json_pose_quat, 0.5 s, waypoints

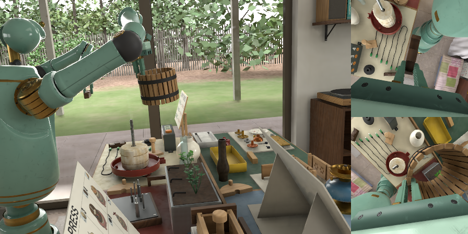R 469 -201 1224, 11 0 -99, 49 -87 6, 11. L 418 192 1139, -18 -29 -94, -85 53 0, 21. Base. Camera -225 -1264 1332, 61 76 -22, 77 -64 -7
{"right": {"position": [0.469, -0.201, 1.224], "rotation": [0.015, 0.966, 0.253, 0.053], "gripper": 0.011}, "left": {"position": [0.418, 0.192, 1.139], "rotation": [0.150, 0.480, -0.860, 0.085], "gripper": 0.021}, "base": [0.000, 0.000, 0.000]}

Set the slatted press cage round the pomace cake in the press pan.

{"right": {"position": [0.469, -0.200, 1.226], "rotation": [0.020, 0.966, 0.253, 0.054], "gripper": 0.000}, "left": {"gripper": 0.000}, "base": [0.003, -0.061, 0.083]}
